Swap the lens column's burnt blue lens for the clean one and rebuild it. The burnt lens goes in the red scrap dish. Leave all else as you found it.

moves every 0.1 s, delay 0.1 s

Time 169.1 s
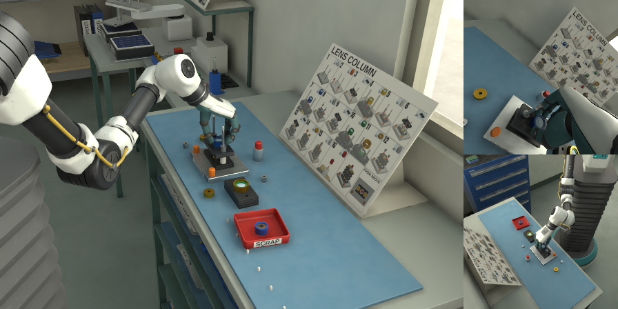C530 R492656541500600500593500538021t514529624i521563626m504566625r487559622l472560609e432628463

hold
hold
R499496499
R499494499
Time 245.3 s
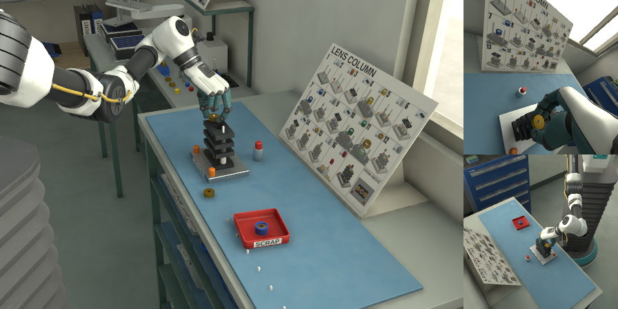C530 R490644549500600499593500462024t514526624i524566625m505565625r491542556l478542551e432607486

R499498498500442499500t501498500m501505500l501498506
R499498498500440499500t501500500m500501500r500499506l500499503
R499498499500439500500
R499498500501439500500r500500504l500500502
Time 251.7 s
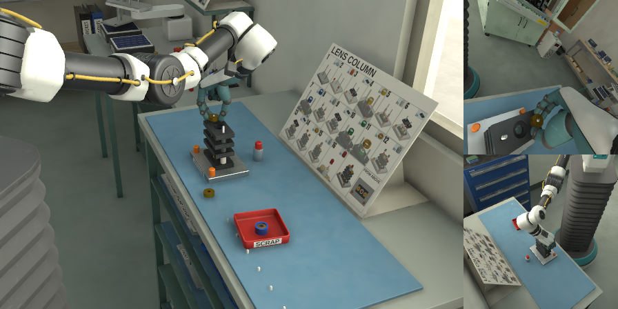C530 R490644549499600500410499544020t515529624i524565626m506563626r490540564l479539558e462592481

Rr500500497
Rl500500498
R498498498500505500500r500500497l500500498
R499498498500515500500
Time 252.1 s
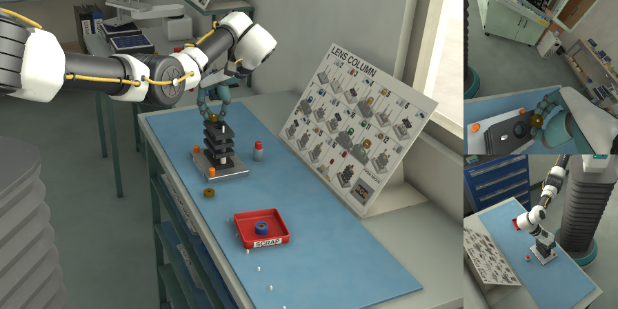C530 R490644549500600500410500545020t515529624i524564626m506563626r491540561l479540555e462592481

R499498498500523500500r500501497l500501498
R498498498500527500500
R498497498500529500500
R498498499500538500500r499501499l500501499
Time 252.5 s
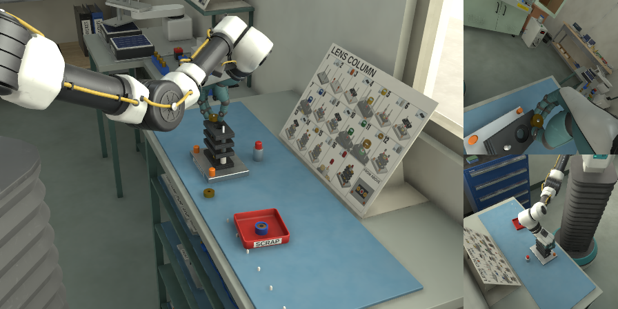C530 R490644548500600500425500567019t514529624i524564626m507563626r491541558l479540552e462604473

R498498499500548499500
R498498499500556499500
R498498499501558500500r500501499
R498498500501561500500
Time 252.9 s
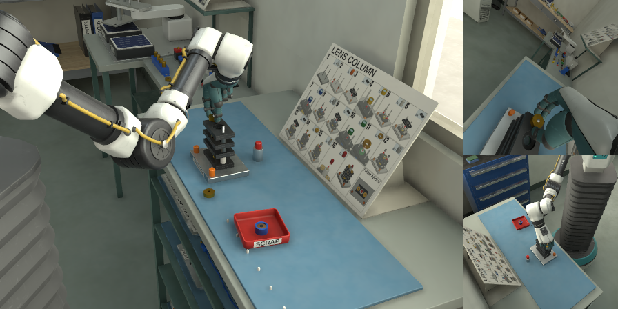C530 R490644548500600499477501597019t514529624i524564626m507563626r490541557l478541551e457618462

R498498500500561499500
R498498500500561499500
R498498500499561499500t504510497r500501499
R498498500499561499500
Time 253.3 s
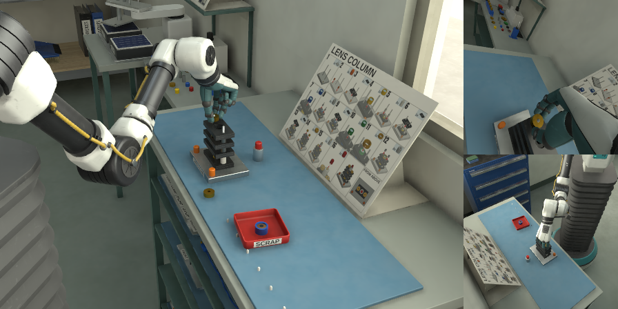C530 R490644548499600501556500583019t514529624i524564626m507563626r490542556l478541551e440625463

R498498501499561499500
R498498501499562499500
R498497501499560499500
R498497501499555499500
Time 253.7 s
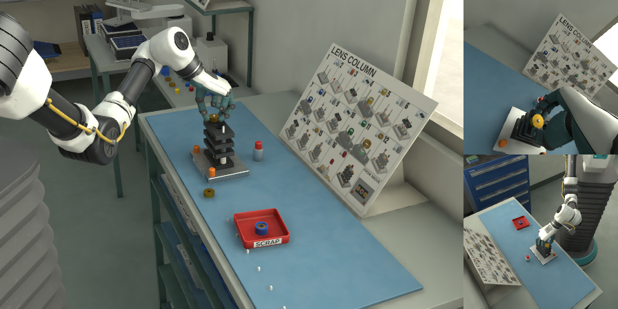C530 R490644548499600500599501513020t514528624i524563625m507562625r490543556l478541551e431619475

R498497501499548499500
R499497501499538500500
R499497501500525500500
R499497501500512500500t503506499i499497499m500497499
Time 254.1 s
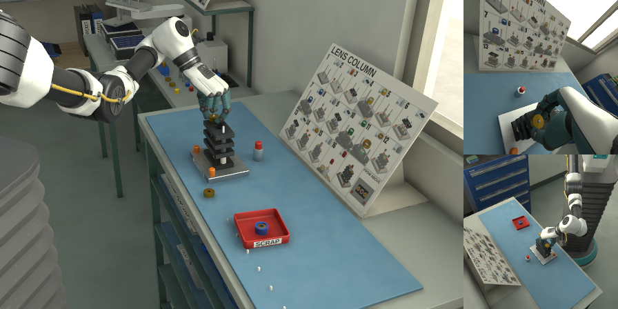C530 R489644548500600500586500449020t513528624i524563625m506562625r490543556l478541551e433602488

R499497501500500500500t501501500i500499500m500499500
R499497501500487500500t500498500i500502500m500502500
R499497501500473500500t501496500i500504500m500504500
R498498500500461500500t501494500i500508500m500508500r500499502l500499502
